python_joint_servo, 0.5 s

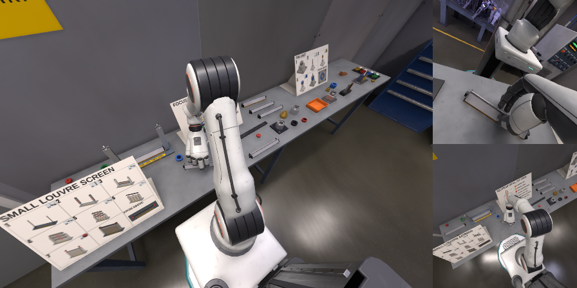R joints 14 30 111 -19 91 161, 415 -80 44, 0 0 -100, -89 45 1, 13, tips 22 51 176, 34 84 178, 9 85 177, -14 57 93, -30 56 84. Torso joints 538. Base. Head -34 52. Camera 4 114 778, 51 -34 -79, -56 -83 0
arm.servo_j([0.246, 0.515, 1.940, -0.331, 1.583, 2.815])
arm.gripper.move(0.013)
arm.move_thumb(0.022, 0.051, 0.176)
arm.move_index(0.034, 0.084, 0.178)
arm.move_middle(0.009, 0.085, 0.177)
arm.move_ring(-0.014, 0.057, 0.093)
arm.move_little(-0.030, 0.056, 0.084)
torso.move(0.538)
base.move(0.000, 0.000, 0.000)
head.move(-0.592, 0.907)

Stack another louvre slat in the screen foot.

arm.servo_j([0.247, 0.520, 1.940, -0.327, 1.573, 2.816])
arm.move_thumb(0.021, 0.050, 0.176)
arm.move_index(0.034, 0.083, 0.178)
arm.move_middle(0.009, 0.083, 0.178)
arm.move_ring(-0.014, 0.057, 0.094)
arm.move_little(-0.030, 0.055, 0.084)
